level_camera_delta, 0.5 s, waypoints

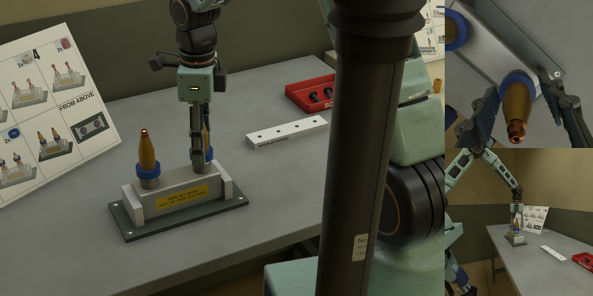R -55 647 978, 0 100 -1, 11 1 99, 56. Base. Camera 775, -1 55 83, 100 2 0

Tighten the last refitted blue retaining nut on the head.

R500500500500368501500 B500500500
